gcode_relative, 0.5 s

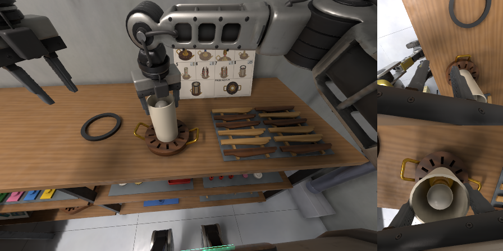R 439 49 170, 13 4 -99, 32 -95 0, 82. L 381 251 273, 0 0 -100, 86 -51 0, 40. Base. Head -5 48. Camera 119 -7 428, 67 -6 -74, -9 -100 0

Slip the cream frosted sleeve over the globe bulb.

T1 G91 G1 X0.2 Y0.2 Z2.4 A0.0 B0.0 C0.0 S74.5
